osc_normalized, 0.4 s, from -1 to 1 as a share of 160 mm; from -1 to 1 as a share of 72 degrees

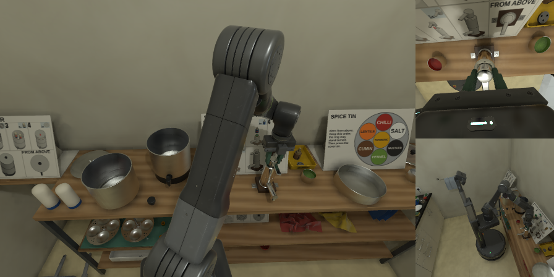R 376 -413 953, 0 0 -100, -20 -98 0, 35. Base. Camera -87 -22 1531, 74 -18 -65, -24 -97 0

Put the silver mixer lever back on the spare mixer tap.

[0.000, 0.000, -0.002, 0.000, 0.000, 0.000, -0.25, 0.000, 0.000, 0.000]
